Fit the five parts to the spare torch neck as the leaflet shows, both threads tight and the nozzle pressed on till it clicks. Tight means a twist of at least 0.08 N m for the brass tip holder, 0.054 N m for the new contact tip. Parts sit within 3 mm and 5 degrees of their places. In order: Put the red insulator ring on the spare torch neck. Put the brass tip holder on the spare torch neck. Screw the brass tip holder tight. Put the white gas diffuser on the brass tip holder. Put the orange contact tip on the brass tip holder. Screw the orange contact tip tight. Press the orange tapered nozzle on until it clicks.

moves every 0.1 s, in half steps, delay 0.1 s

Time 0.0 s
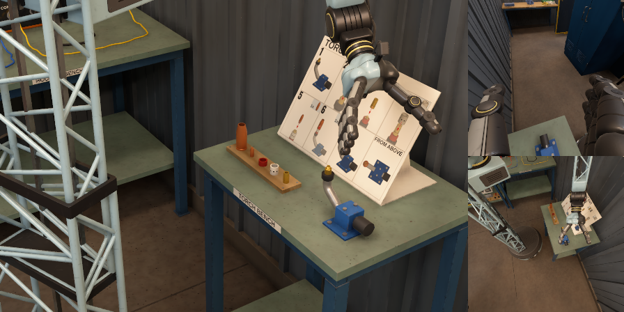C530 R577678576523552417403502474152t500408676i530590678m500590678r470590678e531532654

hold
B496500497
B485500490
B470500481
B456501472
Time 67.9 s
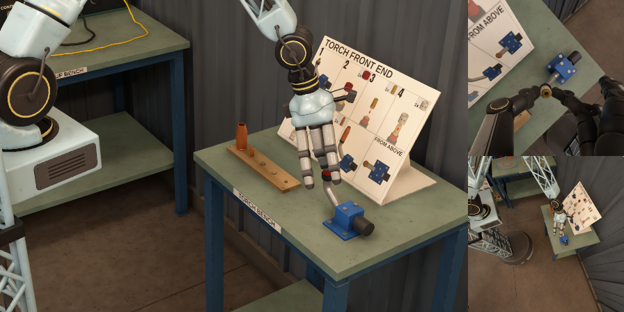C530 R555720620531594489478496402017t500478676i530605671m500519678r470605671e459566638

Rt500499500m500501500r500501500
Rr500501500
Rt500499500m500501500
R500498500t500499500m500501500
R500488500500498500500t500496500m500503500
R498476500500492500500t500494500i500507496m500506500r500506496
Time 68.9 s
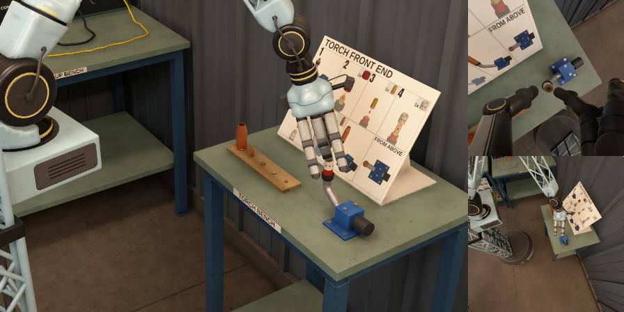C530 R553712622532594496501495400026t500474676i530620661m500524678r470619661e456559629

R485494521501440504500t500501500i500503497m500499500e512478427
R483496521501440504500t500504499i500500501m500494498r500498501e511484433
R481496520501440504500t500500501i500501500m500499500r500499500
R481498522499438504500t500504499i500498502m500495499r500498501
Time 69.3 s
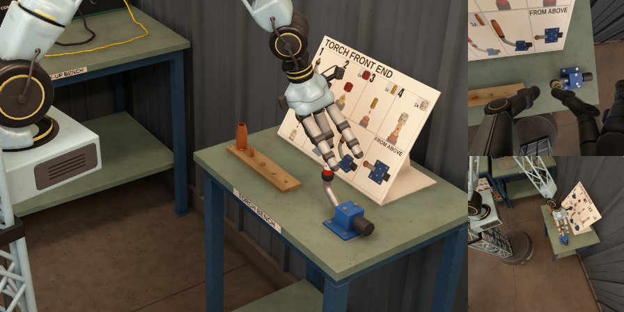C530 R549711626529595508544494410018t500477675i530624657m500518677r470623658e458554615

R484500523499434504500t500500501i500500499m500503501r500502498
R480500528499426504500
R479500528499416504500t500499500i500502498
R475502533497406505500
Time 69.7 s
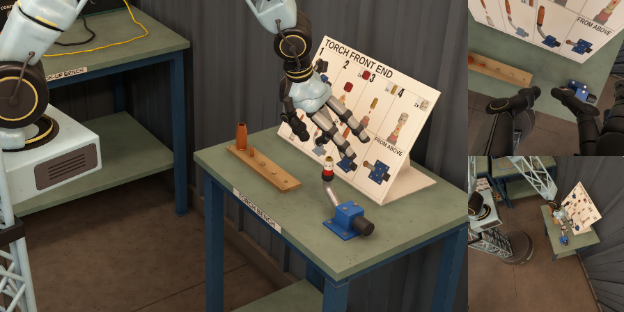C530 R545711632520596518582494443019t500478676i530623657m500520678r470624657e462553601

R474504537494398503500
R473506541494394503500
R473506541494392501500
R473508541496390501500
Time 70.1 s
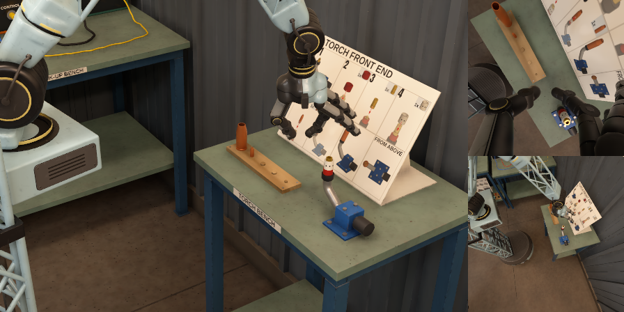C530 R539712640503597522599494514020t500477676i530625656m500521678r470624657e468556592

R469510544496390499500
R471510544495392497500
R471510544495392497500
R471512542497392496500
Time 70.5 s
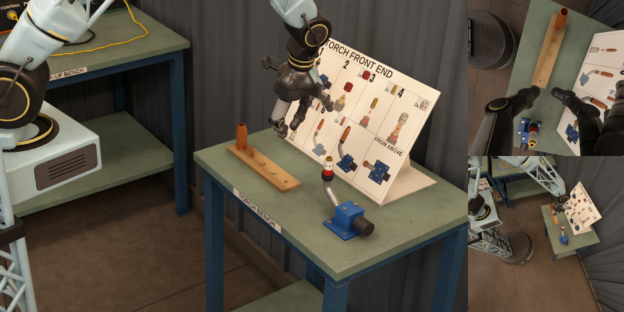C530 R533713648489598515558494581020t500477676i530625656m500521678r470624657e474561590

R471514542499392494500
R469514542499392494500
R469514544501392494500
R469518542501394494500e524524508
